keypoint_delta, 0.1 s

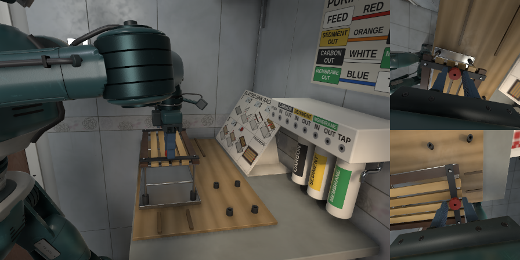R -63 253 592, 0 100 1, 26 1 -97, 35. L -110 255 849, 0 100 1, 97 -1 23, 35. Base. Camera 432, 1 31 95, 100 -3 0

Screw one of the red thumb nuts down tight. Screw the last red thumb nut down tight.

R500500500509500466491500534 L500500500466500492534500508 B500500500
